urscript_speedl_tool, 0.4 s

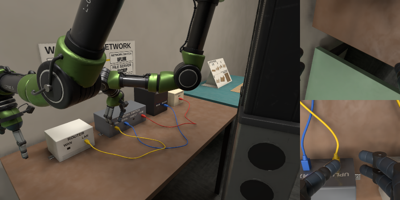R -166 399 782, -5 100 2, -62 -2 -79, 26, tips 0 -22 146, 12 21 146, -12 21 146. L -491 365 541, -30 94 15, 84 34 -42, 126, tips 0 75 145, 12 -74 147, -12 -74 147. Base. Camera 514, 0 35 94, 100 0 0

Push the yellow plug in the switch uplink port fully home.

speedl(in_tool([0.002, -0.039, -0.001, 0.03, 0.00, 0.01]), a=5) # right
rq_move(202) # right
set_thumb([0.000, 0.000, 0.000]) # right
set_index([0.000, 0.000, 0.000]) # right
set_middle([0.000, 0.000, 0.000]) # right
speedl(in_tool([0.000, 0.000, 0.000, 0.00, 0.00, 0.00]), a=5) # left
rq_move(0) # left
set_thumb([0.000, 0.000, 0.000]) # left
set_index([0.000, 0.000, 0.000]) # left
set_middle([0.000, 0.000, 0.000]) # left
set_base([0.000, 0.000, 0.000])
